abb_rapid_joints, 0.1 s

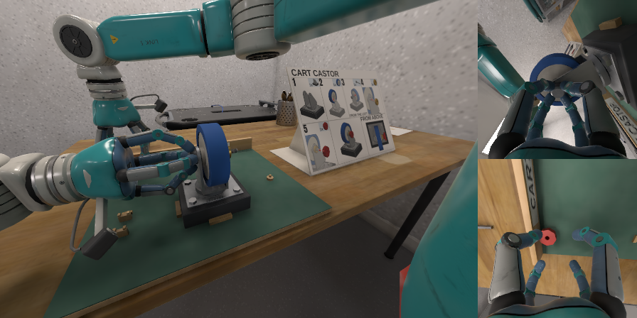R joints 86 26 -75 63 -98 83 116, 584 -97 74, 10 -3 -99, -46 89 -7, 63, tips 0 -38 123, 38 0 123, 0 38 123, -38 0 123. L joints 49 16 -56 83 -48 44 107, 365 -148 123, -30 -95 1, -19 5 -98, 16, tips 0 15 123, 14 0 123, 0 -14 123, -15 0 123. Torso joints 356. Base. Head -41 26. Camera 147 -61 227, 68 -60 -43, -66 -75 0
T_ROB_R: MoveAbsJ [86.1,26.4,-75.0,62.6,-98.1,83.0,116.0], vmax, fine, tool0;
T_ROB_R: g_MoveTo 63.0;
T_ROB_R: Set_thumb [0.0,-38.3,123.2];
T_ROB_R: Set_index [38.0,0.0,122.8];
T_ROB_R: Set_middle [0.0,38.1,123.0];
T_ROB_R: Set_ring [-38.1,0.0,123.1];
T_ROB_L: MoveAbsJ [49.1,15.6,-55.9,83.5,-47.8,43.8,106.9], vmax, fine, tool0;
T_ROB_L: g_MoveTo 16.0;
T_ROB_L: Set_thumb [0.0,15.3,122.7];
T_ROB_L: Set_index [14.4,0.0,122.8];
T_ROB_L: Set_middle [0.0,-14.1,123.1];
T_ROB_L: Set_ring [-15.4,0.0,122.8];
Set_torso [355.7];
Set_base [0.0,0.0,0.0];
Set_head [-41.3,25.7];

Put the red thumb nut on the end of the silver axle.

T_ROB_R: MoveAbsJ [85.0,26.1,-75.6,62.8,-98.9,81.9,116.4], vmax, fine, tool0;
T_ROB_R: g_MoveTo 63.4;
T_ROB_R: Set_thumb [0.0,-38.3,123.5];
T_ROB_R: Set_index [37.8,0.0,122.6];
T_ROB_R: Set_middle [0.0,38.6,123.4];
T_ROB_R: Set_ring [-38.0,0.0,122.4];
T_ROB_L: MoveAbsJ [49.1,15.6,-56.0,83.5,-47.8,43.7,107.0], vmax, fine, tool0;
T_ROB_L: g_MoveTo 1.3;
T_ROB_L: Set_thumb [1.0,2.3,115.9];
T_ROB_L: Set_index [0.4,-1.0,116.3];
T_ROB_L: Set_middle [4.0,3.8,112.4];
T_ROB_L: Set_ring [-0.5,-1.0,114.9];
